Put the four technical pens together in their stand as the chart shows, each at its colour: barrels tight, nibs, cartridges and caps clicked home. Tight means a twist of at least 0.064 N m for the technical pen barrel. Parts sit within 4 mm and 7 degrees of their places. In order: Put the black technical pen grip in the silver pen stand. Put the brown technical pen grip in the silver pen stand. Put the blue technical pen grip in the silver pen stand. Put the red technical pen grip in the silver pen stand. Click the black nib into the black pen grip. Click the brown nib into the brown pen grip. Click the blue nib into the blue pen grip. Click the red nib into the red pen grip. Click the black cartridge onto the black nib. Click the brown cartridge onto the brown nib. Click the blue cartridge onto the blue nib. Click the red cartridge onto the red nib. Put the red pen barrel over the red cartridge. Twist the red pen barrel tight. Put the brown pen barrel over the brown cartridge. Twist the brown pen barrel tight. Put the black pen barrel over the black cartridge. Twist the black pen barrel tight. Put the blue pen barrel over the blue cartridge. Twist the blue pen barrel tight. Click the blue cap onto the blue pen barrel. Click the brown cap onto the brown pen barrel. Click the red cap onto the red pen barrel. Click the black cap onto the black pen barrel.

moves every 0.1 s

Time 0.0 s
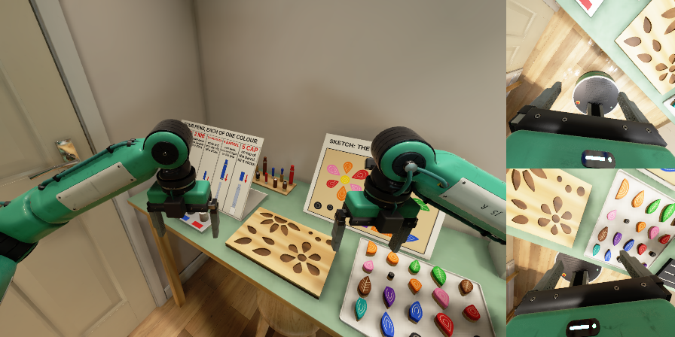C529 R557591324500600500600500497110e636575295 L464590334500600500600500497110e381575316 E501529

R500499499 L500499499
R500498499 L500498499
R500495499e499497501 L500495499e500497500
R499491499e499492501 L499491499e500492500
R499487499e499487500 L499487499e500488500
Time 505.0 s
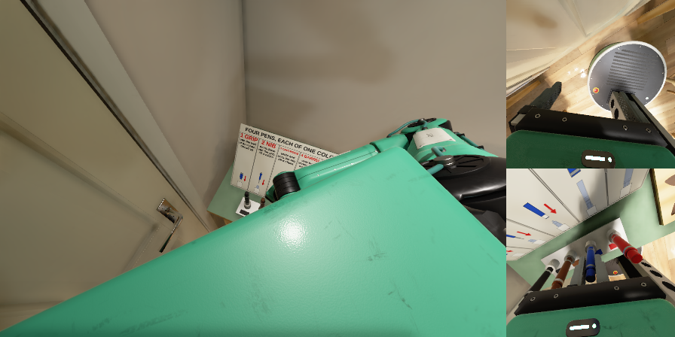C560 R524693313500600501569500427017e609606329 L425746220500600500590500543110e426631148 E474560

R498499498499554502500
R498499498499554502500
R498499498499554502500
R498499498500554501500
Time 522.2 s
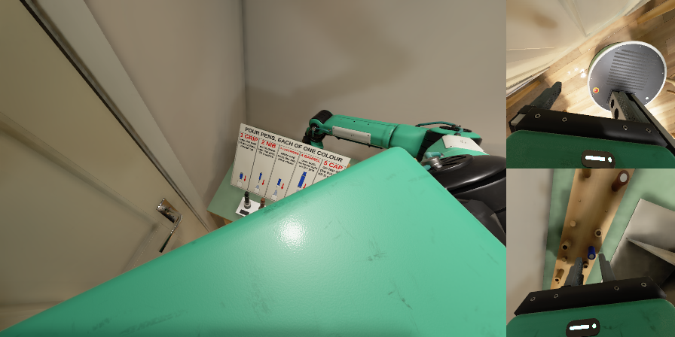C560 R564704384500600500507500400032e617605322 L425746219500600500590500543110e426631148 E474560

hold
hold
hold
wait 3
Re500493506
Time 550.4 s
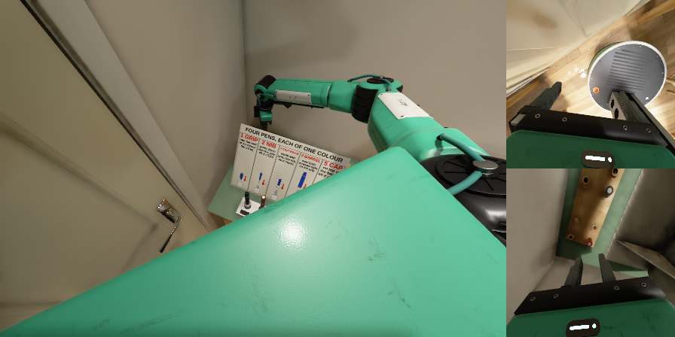C560 R512687408500600499508499400031e578594352 L425746219500600500590500543110e427631148 E474560

R501546500
R500536500
R500525499
R500517498
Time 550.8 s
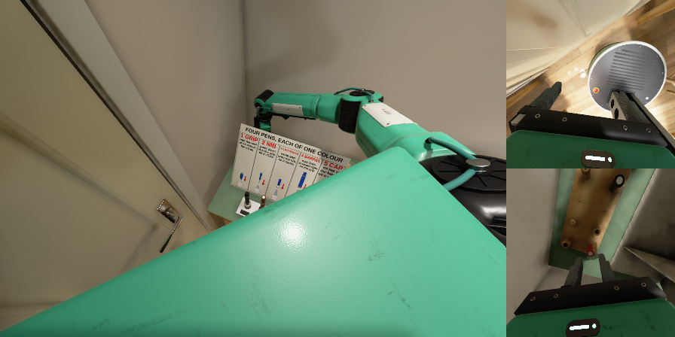C560 R512701408500600500508500400031e571602350 L426746219500600500590500543110e427631148 E474560

R500510499
R500505499
hold
hold
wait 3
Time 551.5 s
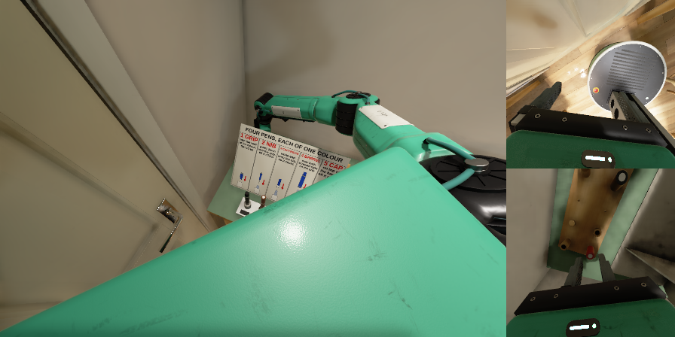C560 R512703408500600500508500400031e569603349 L425746219500600500590500543110e427631148 E474560

R500503499500501500500
R500508499
R500511499
R501512499
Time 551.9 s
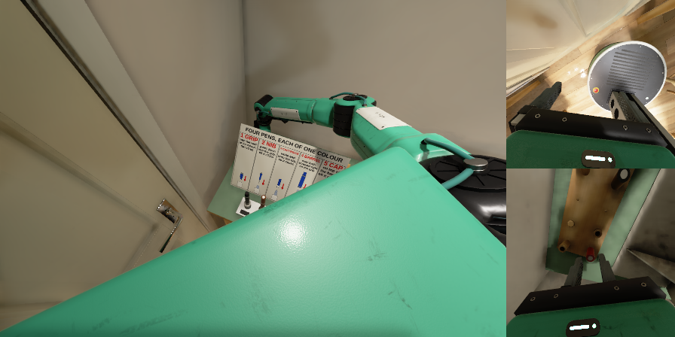C560 R512706408500600500507500400031e567605349 L425746219500600500590500543110e427631148 E474560

R501513499
R501512499
R499510500
R499508500
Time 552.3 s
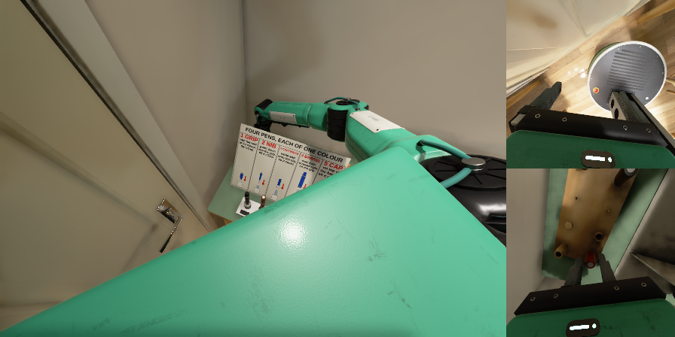C560 R512712408500600500507500400031e563608347 L425746219500600500590500543110e427631148 E474560

R500505499
R500503499
hold
hold
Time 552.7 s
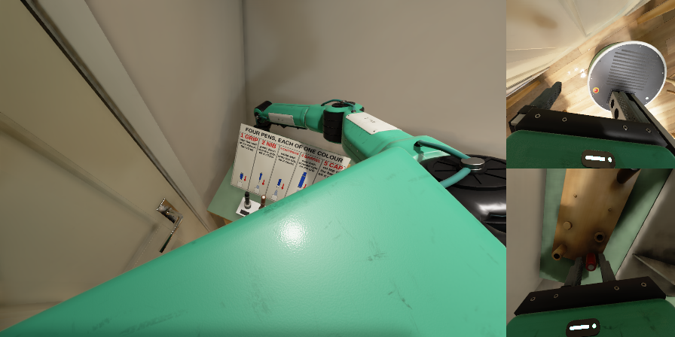C560 R512714408500600500507500400031e562609347 L426746219500600500590500543110e427631148 E474560

hold
R501499499500500500469
hold
hold
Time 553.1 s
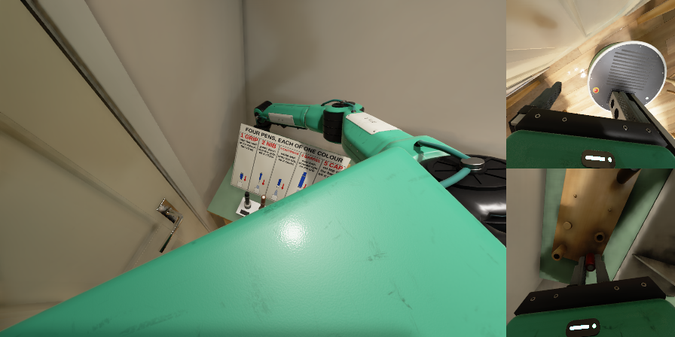C560 R512714408500600500507500400017e562609347 L426746219500600500590500543110e427631148 E474560

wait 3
R500495499
R500490499
R500483500
R500478500
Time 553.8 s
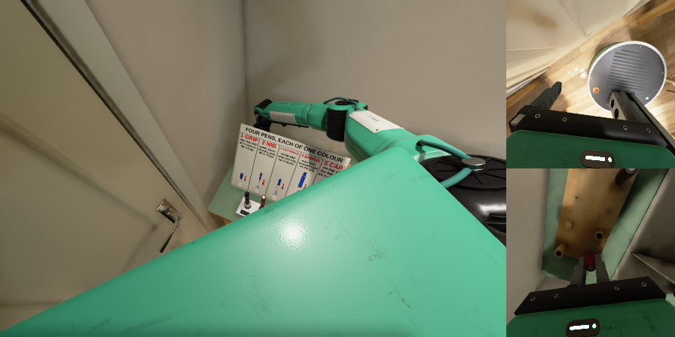C560 R512711408500600500507500400017e564607348 L426746219500600500590500543110e427631148 E474560

R501469501
R501461501
R502454499
R503449496
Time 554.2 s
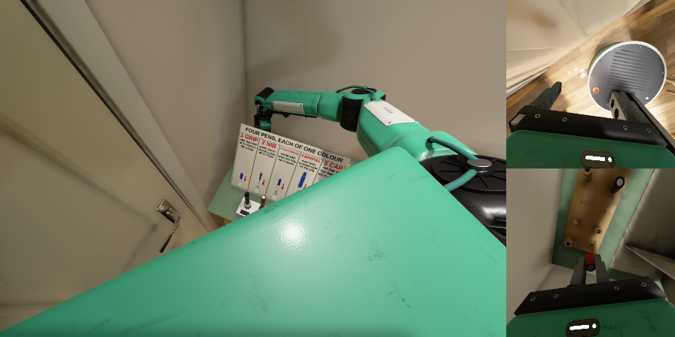C560 R512695409500600500507500400017e573599351 L426746219500600500590500543110e427631148 E474560

R504446495e525472507
R504444495
R504444493
R504445491
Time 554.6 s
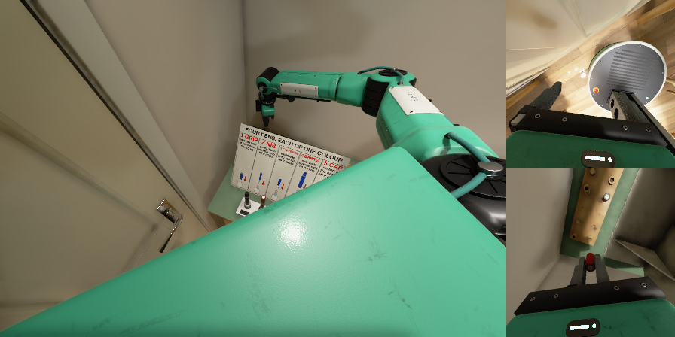C560 R514673407500600500507500400017e584588353 L425746219500600500590500543110e427631148 E474560

R506446488
R508449483
R511454475
R514460467
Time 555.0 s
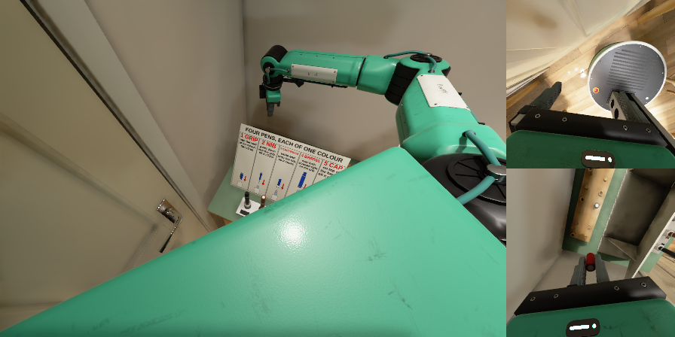C560 R517652400500600500507500400017e595579351 L425746219500600500590500543110e427631148 E474560

R517470459499499500500
R518478453
R518486450
R519491450
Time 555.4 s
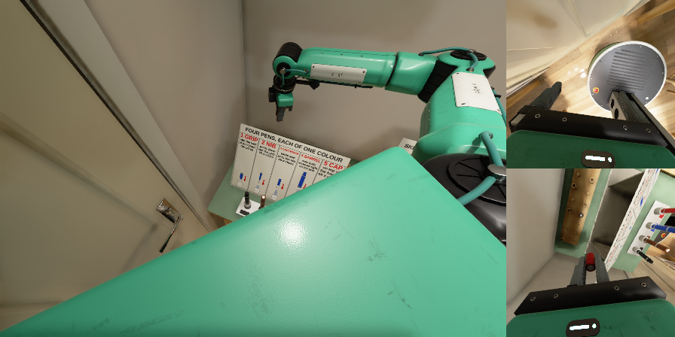C560 R524642382500600500508500400017e609574345 L425746219500600500590500543110e427631148 E474560

R519498450499499500500
R518505448e526493481
R517512447e523494482
R516517450500499500500
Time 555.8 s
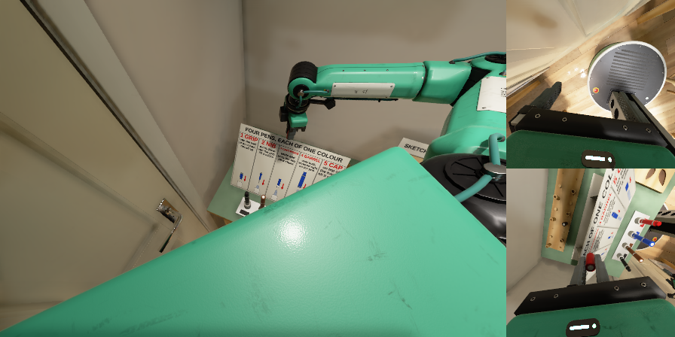C560 R532643361500600500509500400017e620571336 L425746219500600500590500543110e426631148 E474560

R515521451
R514522452499499500500
R514524452
R512525453500499500500
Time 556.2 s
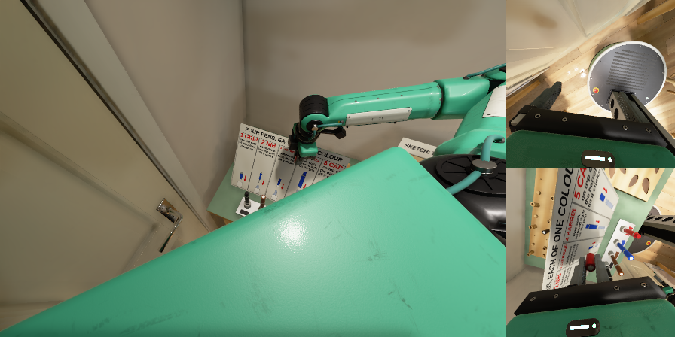C560 R538653341500600500510500401017e626572330 L425746220500600500590500543110e426631148 E474560

R509526451
R505524449500499500500
R501521448
R497518450
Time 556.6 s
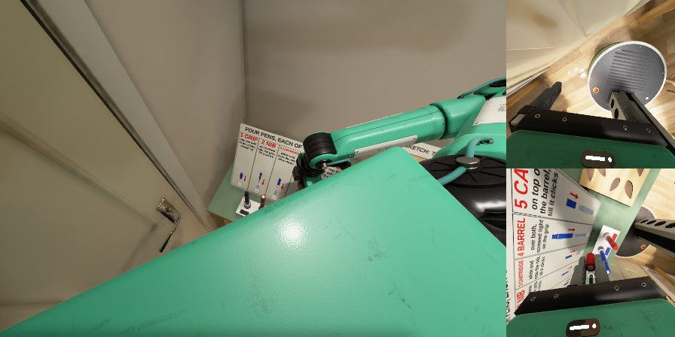C560 R541662324500600500511500401017e627577327 L425746220500600500590500543110e426631148 E474560

R496517458500499500500e490519504
R496517470
R497516483
R499515490
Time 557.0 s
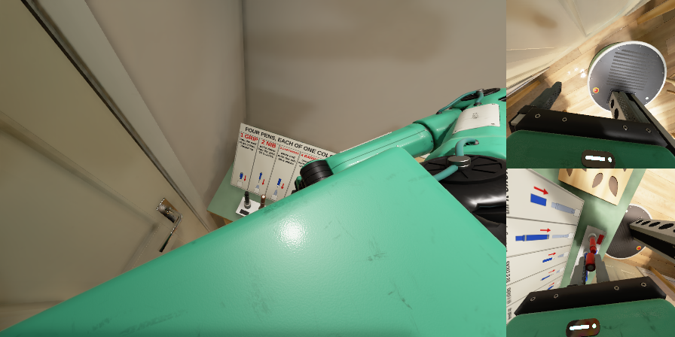C560 R539670308500600500512500401017e624584328 L425746220500600500590500543110e426631148 E474560

R500510496
R499506498
hold
hold
